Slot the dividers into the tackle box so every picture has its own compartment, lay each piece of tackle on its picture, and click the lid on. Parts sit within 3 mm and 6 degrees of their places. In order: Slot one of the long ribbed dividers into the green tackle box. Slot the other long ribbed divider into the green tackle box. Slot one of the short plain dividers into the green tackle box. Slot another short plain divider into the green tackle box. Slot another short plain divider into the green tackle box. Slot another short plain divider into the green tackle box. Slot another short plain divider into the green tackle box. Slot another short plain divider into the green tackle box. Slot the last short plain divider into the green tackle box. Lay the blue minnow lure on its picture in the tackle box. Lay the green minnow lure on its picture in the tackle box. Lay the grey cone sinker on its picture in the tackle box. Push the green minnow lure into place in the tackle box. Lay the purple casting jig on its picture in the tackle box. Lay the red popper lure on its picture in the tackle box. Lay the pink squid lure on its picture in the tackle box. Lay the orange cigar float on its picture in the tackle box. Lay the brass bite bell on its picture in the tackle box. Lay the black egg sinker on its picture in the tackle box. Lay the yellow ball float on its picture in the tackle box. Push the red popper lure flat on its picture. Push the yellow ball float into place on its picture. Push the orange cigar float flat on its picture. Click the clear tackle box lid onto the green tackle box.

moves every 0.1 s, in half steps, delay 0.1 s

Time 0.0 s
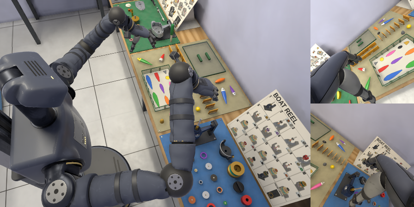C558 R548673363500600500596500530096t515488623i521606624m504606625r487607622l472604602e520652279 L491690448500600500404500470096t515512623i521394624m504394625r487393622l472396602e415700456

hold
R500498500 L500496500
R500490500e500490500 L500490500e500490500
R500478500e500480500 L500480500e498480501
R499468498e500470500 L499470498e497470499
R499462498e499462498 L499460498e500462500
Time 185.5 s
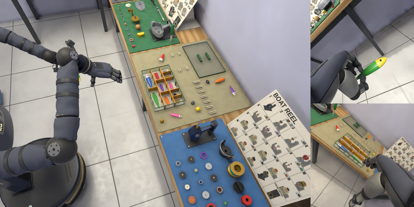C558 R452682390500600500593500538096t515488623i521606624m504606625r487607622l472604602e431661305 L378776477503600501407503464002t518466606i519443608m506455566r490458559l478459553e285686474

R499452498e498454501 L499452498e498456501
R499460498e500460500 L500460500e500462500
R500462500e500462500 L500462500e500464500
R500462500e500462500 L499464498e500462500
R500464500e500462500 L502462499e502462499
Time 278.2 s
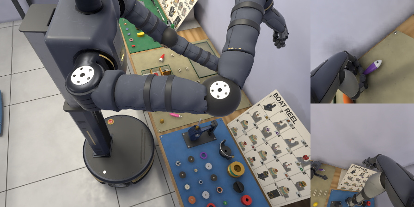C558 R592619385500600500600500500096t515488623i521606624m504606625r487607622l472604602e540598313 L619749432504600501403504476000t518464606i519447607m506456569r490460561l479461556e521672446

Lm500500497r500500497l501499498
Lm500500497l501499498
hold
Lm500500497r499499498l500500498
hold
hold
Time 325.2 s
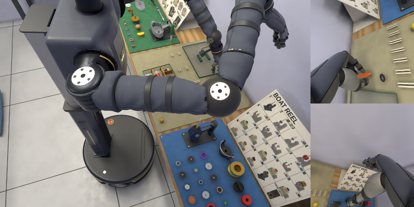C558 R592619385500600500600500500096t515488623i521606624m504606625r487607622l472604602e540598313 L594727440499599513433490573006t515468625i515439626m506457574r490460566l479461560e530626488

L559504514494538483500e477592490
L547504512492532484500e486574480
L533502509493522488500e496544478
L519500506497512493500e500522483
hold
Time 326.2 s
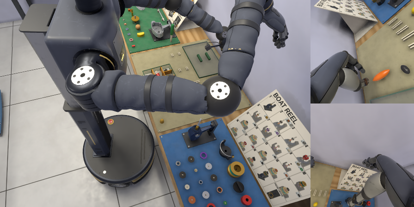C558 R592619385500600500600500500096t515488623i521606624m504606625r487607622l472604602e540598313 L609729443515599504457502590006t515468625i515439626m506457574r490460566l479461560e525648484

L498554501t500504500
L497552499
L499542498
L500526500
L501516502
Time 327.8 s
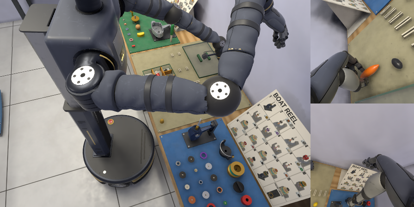C558 R592619385500600500600500500096t515488623i521606624m504606625r487607622l472604602e540598313 L608744443515599504457502590006t515468624i516437625m506457574r490460566l479461560e526658473

Lt501497499m500500497r500500497l500500498
Lt501494498i501506498
Li501506499m500500497r500500497l500500497
Lm500500497r500500497
Lm500500497l501499498
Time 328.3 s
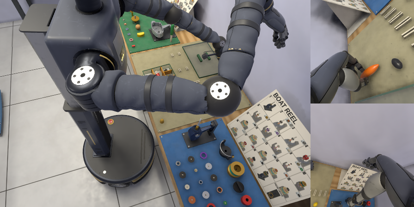C558 R592619385500600500600500500096t515488623i521606624m504606625r487607622l472604602e540598313 L608744443515599504457502590005t515467624i516438625m506457571r490460563l479461557e526658473

Lt500494499m500500497r500499498l501499498
Lr500499498l500499498
Li501506498m500500498
L500498500
L500494500
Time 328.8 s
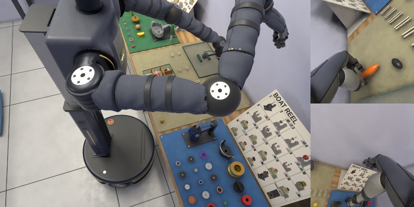C558 R592619385500600500600500500096t515488623i521606624m504606625r487607622l472604602e540598313 L608744443515599504457502590004t515467625i516438626m506456568r490459560l478459554e526658473

L500490500t501493498r500499499
L501486502l500500499
L501482502m500499499
L500478500i501507498
L500482500
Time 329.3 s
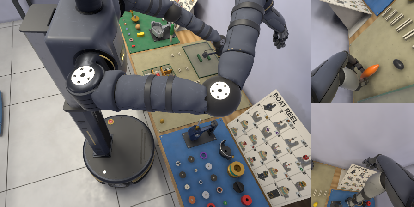C558 R592619385500600500600500500096t515488623i521606624m504606625r487607622l472604602e540598313 L608741443515599505457502590005t515466625i516438625m506456566r490458559l478459553e525655476

hold
hold
hold
L499484498e501484515
L495466498500504500500e501472530
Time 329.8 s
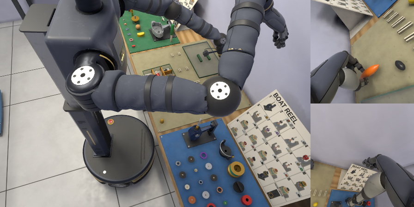C558 R592619385500600500600500500096t515488623i521606624m504606625r487607622l472604602e540598313 L608739443515599504457502590005t515467625i516438625m507455566r490458559l478459553e525655477

L474454488499520498500
L447454473499540498500
L418460458501554497500
L397472449501564497500
L386484443499568498500e482490531
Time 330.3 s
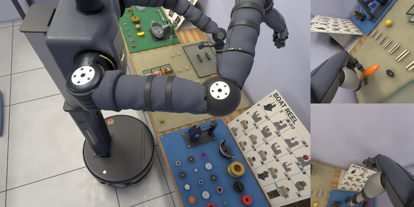C558 R592619385500600500600500500096t515488623i521606624m504606625r487607622l472604602e540598314 L595728436518598500487502599005t515467625i516438625m507455566r490458559l478459553e522648488

L386490441497568499500e488492519
L386494441498568501500e493498509
L386498441500570500500e498502501
L386500441499570498500e502504495
L385500439497568499500e508508486
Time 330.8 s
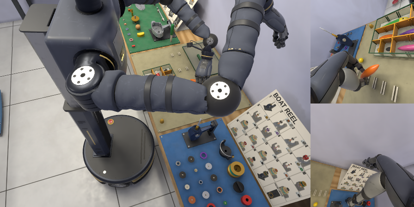C558 R592619385500600500600500500096t515488623i521606624m504606625r487607622l472604602e540598313 L562726419516598488553502585005t515467625i516438625m507455566r490458559l478459553e519647493

L385502439498568501500e513510478
L388502442498568501500e518512469
L404502449498560501500e520510467
L422502457498548501500e518510468
L446502469498534501500e513508473
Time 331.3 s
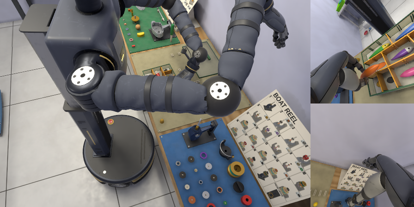C558 R592619385500600500600500500096t515488623i521606624m504606625r487607622l472604602e540598314 L535726404507598479590502543005t515467625i516438625m507455566r490458559l478459553e523649486

L463502482498522501500
L482500492
hold
hold
hold
L501508504485500495500
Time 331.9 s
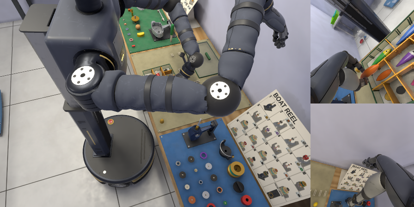C558 R592619385500600500600500500096t515488623i521606624m504606625r487607622l472604602e540598313 L530727402505597478594503534005t515467625i516438625m507455566r490458559l478459553e524650484

L501518508472498489500
L498534511472498489500
L497544508480498493500
L498544505490498495500
L500536504
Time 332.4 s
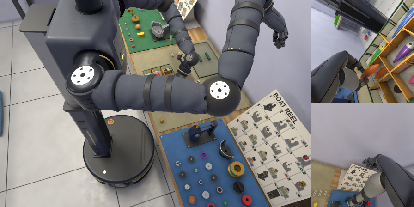C558 R592619385500600500600500500096t515488623i521606624m504606625r487607622l472604602e540598313 L530733403512591461594503535005t515467625i516438625m507455566r490458559l478459553e517655490

L501524502
L499514503
hold
hold
hold
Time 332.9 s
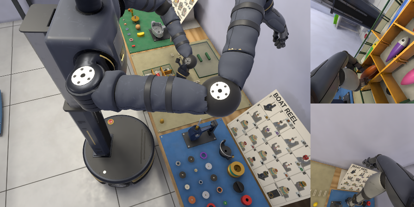C558 R592619385500600500600500500096t515488623i521606624m504606625r487607622l472604602e540598313 L530739404513591460594502535005t515467625i516438625m507455566r490458559l478459553e515658489

hold
Lt500494499i500505499r500500499
Lt500498500i500502500r500500499
Lt500501500i500499500r500500501
Lt500502500i500498500r500500501
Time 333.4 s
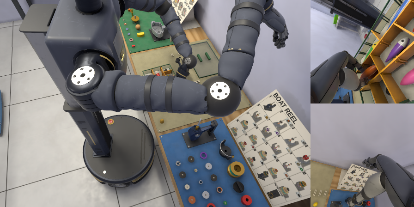C558 R592619385500600500600500500096t515488623i521606624m504606625r487607622l472604602e540598313 L530739404513591460594502535006t515468625i515438626m507455566r490458558l478459553e515658489

Li500498500
Lt500501500
Li500498500
Li500497500
Lt500501500
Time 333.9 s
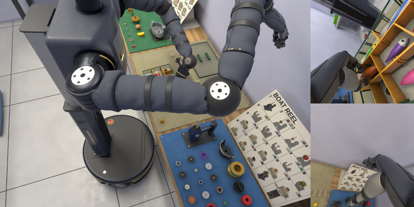C558 R592619385500600500600500500096t515488623i521606624m504606625r487607622l472604602e540598313 L530739404513591460594503535007t515469625i516438625m507455566r490458559l478459553e515658489

hold
Lt501502499i500496500
hold
L499498498
L499484498t500503500i499497501m500501508r500502507l501502506e508486503
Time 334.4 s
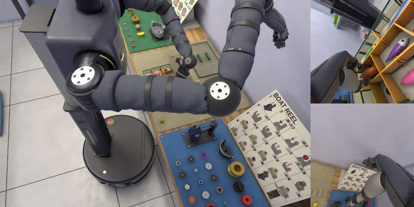C558 R592619385500600500600500500096t515488623i521606624m504606625r487607622l472604602e540598313 L530738404513591460594503535007t515468624i516437624m507455566r490458559l478459553e515658489

L498468494503498501500t500498500i499500500r500502506l501501506
L491452476510484505500t500494499i500504499m500501503r500501502l501500502
L481446450521470511500m500500497r500500497l500499498
L467458412531456518500t500501501i500499501m500500502r500500501l500500501
L457478386535448523500t500499500i500501500m500500502r500500501l500501501
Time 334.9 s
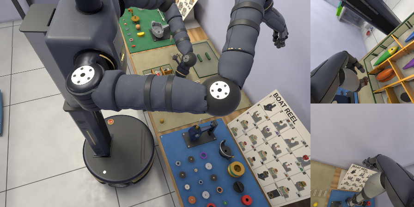C558 R592619385500600500600500500096t515488623i521606624m504606625r487607622l472604602e540598313 L527728397512595472587503549002t516465623i516439624m507457570r491460562l479460556e519653489

L458492390531450525500t500504501i500497501m499500504r500500503l500501503e548508407
L466500410523456521500t500504501i500499501e533508419
L477504438515468516500
L484502463509480512500i499500500
L492500484
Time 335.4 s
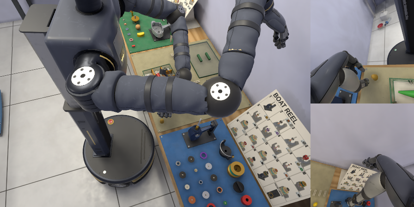C558 R592619385500600500600500500096t515488623i521606624m504606625r487607622l472604602e540598313 L518728374500600497562502578009t515470625i516435626m506457574r491460565l479461559e529655468

hold
hold
hold
L499516503500498500500t500506500i500494500
L497534503
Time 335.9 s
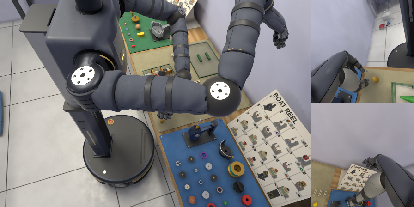C558 R592619385500600500600500500096t515488623i521606624m504606625r487607622l472604602e540598313 L517728372498600498560503580009t515471625i515436625m506457574r491460565l479461560e529656466

L497550503
L500556500
L500552500
L500542500
L500528500
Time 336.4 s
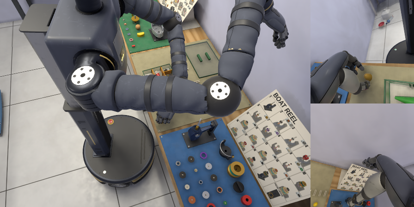C558 R592619385500600500600500500096t515488623i521606624m504606625r487607622l472604602e540598313 L517741373498600498560503580018t515476625i515430625m506457574r491460565l479461560e526662464

L500516500
L500506500
hold
hold
Lt500494500i500504500
Lt500493500
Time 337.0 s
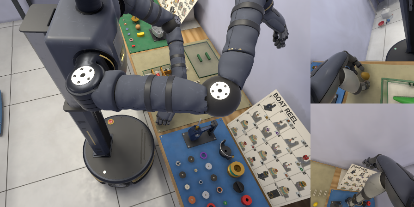C558 R592619385500600500600500500096t515488623i521606624m504606625r487607622l472604602e540598313 L516744373498600498560503580018t515476625i515430625m506457574r491460565l479461560e525665463

Li500504500
Lt500495500i500505500
Lt500495500
Lt500495500i500505500
Lt500498499i500502499
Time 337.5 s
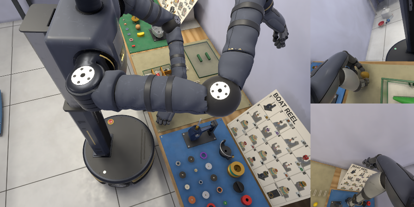C558 R592619385500600500600500500096t515488623i521606624m504606625r487607622l472604602e540598313 L517744373498600498560503580007t515468625i516436626m506457574r491460565l479461560e525665463

Lt500494498i500506498m500500499l500499499
Lt501490496i501510496m501500497r500500497l501500497
Lt501489496
Li502510497m500500497l501499497
Lm500500497r500500497l501500497
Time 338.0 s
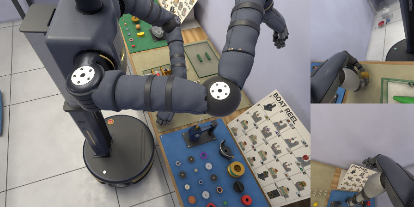C558 R592619385500600500600500500096t515488623i521606624m504606625r487607622l472604602e540598313 L517744373498600498560503580005t515467624i515437625m507457572r491460563l479461557e525665463

Lm500500497
Lm500500497r499500497l500500498
hold
Lm500500497r500499497l500500498
L500496500e506492500
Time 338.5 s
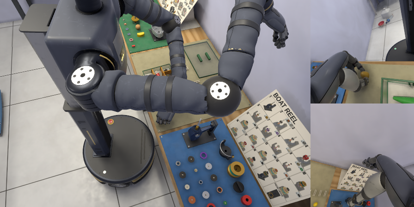C558 R592619385500600500600500500096t515488623i521606624m504606625r487607622l472604602e540598313 L517744373498600498560503580005t515467624i516437625m507456567r490460559l479460553e525665463

L500492500m500500497r500499498l500499498
L500488500
L498486501
L500482500m500499498r500499499l500499499
L500480500
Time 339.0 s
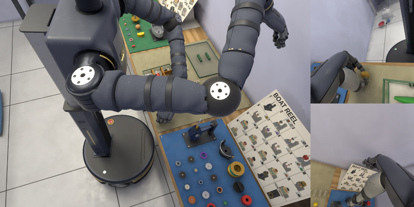C558 R592619385500600500600500500096t515488623i521606624m504606625r487607622l472604602e540598313 L516741373498600498560503580005t515467624i516437625m507456564r490459557l479459552e526663463

hold
L500496500r499499499l500499500
hold
hold
L500484500
L501468504
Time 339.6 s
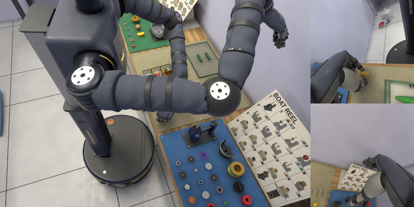C558 R592619385500600500600500500096t515488623i521606624m504606625r487607622l472604602e540598313 L516739373498600498560503580006t515467624i516437625m507455563r490458556l478458551e526662464

L515454516500498500500
L530450534
L551460562500498500500
L568476583501496502500e492468563
L578490592501496502500e487472561
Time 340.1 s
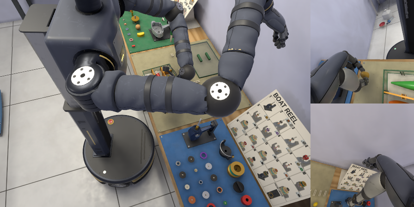C558 R592619385500600500600500500096t515488623i521606624m504606625r487607622l472604602e540598313 L525728383499600498558503581006t515467624i516437625m507455563r490458556l478458551e527655472

L577498591500496500500e483480551
L566502578e483488539
L552504564500498500500e487492527
L536504544
L524502529
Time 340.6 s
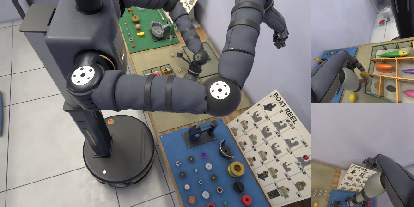C558 R592619385500600500600500500096t515488623i521606624m504606625r487607622l472604602e540598313 L542728404498600497556503583006t515467624i516437625m507455563r490458556l478458551e523650485

L511500513
hold
hold
hold
L500512500502500499500
L499524503
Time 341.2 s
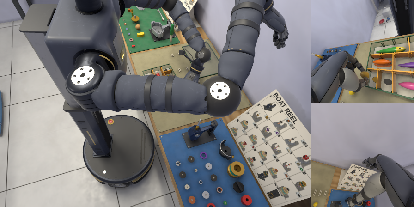C558 R592619385500600500600500500096t515488623i521606624m504606625r487607622l472604602e540598313 L544728406498600498556503583006t515467624i516437625m507455563r490458556l478458551e523650486

L499536503
L501542502
L498540501
L498532501
L499520498
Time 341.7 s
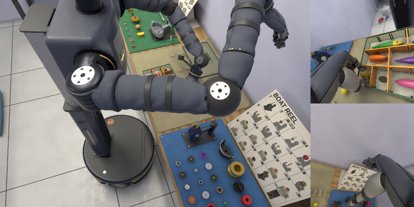C558 R592619385500600500600500500096t515488623i521606624m504606625r487607622l472604602e540598313 L544738407498600498556502583006t515467624i516437625m507455563r490458556l478458551e522654484

L502512499
hold
hold
Lt501493498i501508498r500499500
Lt500498499i500503499r500499500
Lt500501500i500499500r500501500
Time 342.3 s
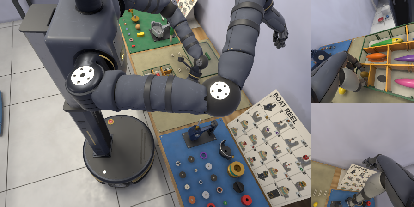C558 R592619385500600500600500500096t515488623i521606624m504606625r487607622l472604602e540598313 L544740406498600498556502583006t516467624i516437625m507455563r490458556l478458551e521656482

Lt500501500r500501500
Lt500501500i500499500
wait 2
Lt499503500i500497500
Lt499504500i500496500
hold
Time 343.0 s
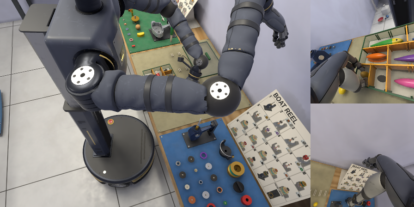C558 R592619385500600500600500500096t515488623i521606624m504606625r487607622l472604602e540598313 L544740407499600498556502583007t516468624i516436625m507455563r490458556l478458551e521656482

Lt499505500i500495500
hold
Lt499506501i500494501
hold
Lt498507501i500493501
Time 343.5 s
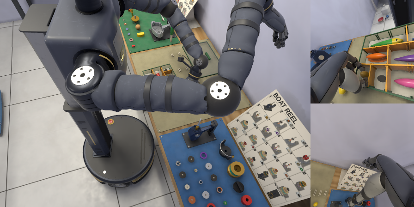C558 R592619385500600500600500500096t515488623i521606624m504606625r487607622l472604602e540598313 L544740407499600498556502583007t516468623i516436624m507455563r490458556l478458551e521656482

hold
Lt498508501
Lt497508502i499492502
Lt497509502
L500502500
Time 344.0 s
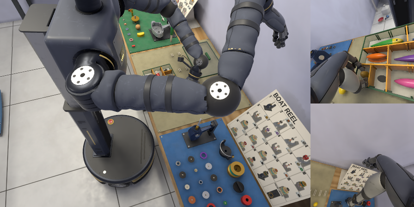C558 R592619385500600500600500500096t515488623i521606624m504606625r487607622l472604602e540598313 L544740407498600498556502583008t516468623i516435625m507455563r490458556l478458551e521656482

L500500500i499492501
Lt497509502
L500500500t497509501
L500498500t497509501
hold
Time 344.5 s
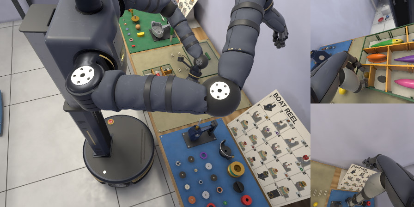C558 R592619385500600500600500500096t515488623i521606624m504606625r487607622l472604602e540598313 L544739407498600498556502583011t516470624i516433625m507455563r490458556l478458551e521656483

L502498499i500493500
hold
hold
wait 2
L500484500i500494501e508486503
L502468499500498500500
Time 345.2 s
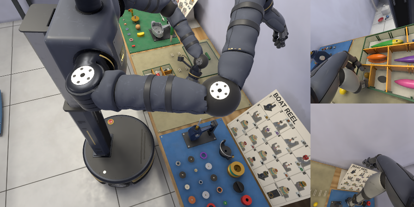C558 R592619385500600500600500500096t515488623i521606624m504606625r487607622l472604602e540598313 L544738407498600498556502583016t515473624i516430625m507455563r490458556l478458551e522655483

L506460504500482500500i499498501m500501511r500502509l501503509
L512462510500462500500t500496499i499503499l501503508
L522470519500444500500t502489498i500508498m500500506r500500505l501502505
L531478527500432500500t502497500i500504500m499499503r500500503l500500502
L537484531500426500500t501499500i500502500e475472546
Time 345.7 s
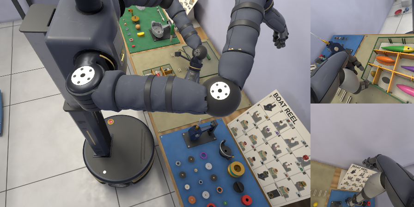C558 R592619385500600500600500500096t515488623i521606624m504606625r487607622l472604602e540598313 L549729410499600498520502598011t515470624i515432624m507456572r490460564l479461558e517649494

L542488531500424500500t500497499i500504499m500500499r500500499l500500499
L542492531500424500500t500502500i500501500m500500501r500500501l500500501
L539496530500424500500e468506527
L539496530500426500500e461524521
L540498532500426500500
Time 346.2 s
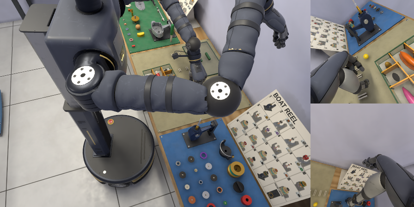C558 R592619385500600500600500500096t515488623i521606624m504606625r487607622l472604602e540598313 L559727418500600498459501591013t515473624i515432625m506456573r490460566l478461560e512645501

L543500533500426500500
L542502531500424500500
L544502532502424499500
L544502532502424499500
L544502532502422499500
